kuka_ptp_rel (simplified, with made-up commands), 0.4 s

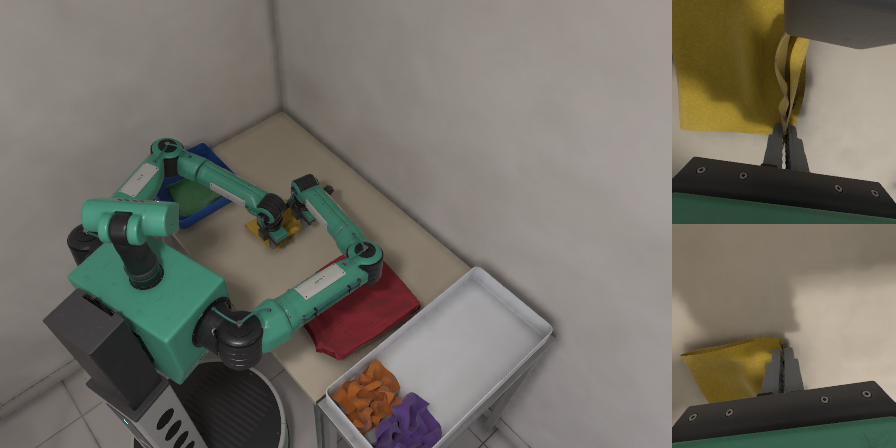R joints 82 20 -94 83 -96 77 81, 640 -27 23, 2 9 -100, -30 -95 -10, 3. L joints 84 18 -99 103 -100 85 -112, 512 12 24, 2 9 -100, -30 -95 -9, 5. Torso joints 600. Base. Camera -299 -758 1543, 52 33 -79, 54 -84 0

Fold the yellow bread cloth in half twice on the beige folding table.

R: PTP_REL {A1 2.81, A2 -2.65, A3 0.14, A4 -2.21, A5 2.24, A6 5.45, A7 0.26}
R: GRIP(0.0)
L: PTP_REL {A1 1.05, A2 2.69, A3 2.80, A4 1.18, A5 3.35, A6 -0.32, A7 -2.29}
L: GRIP(0.8)
